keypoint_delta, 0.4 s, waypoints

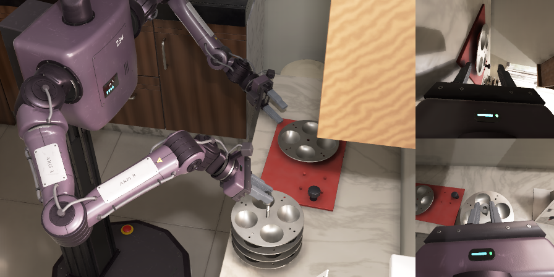R 95 1179 1040, 74 68 -3, -4 0 -100, 21. L 172 1332 1509, 60 21 -77, 13 -98 -17, 61. Base. Camera 1387, -3 69 72, 100 4 0

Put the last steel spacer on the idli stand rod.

R503505500500501490501501510 L500500500 B500500500
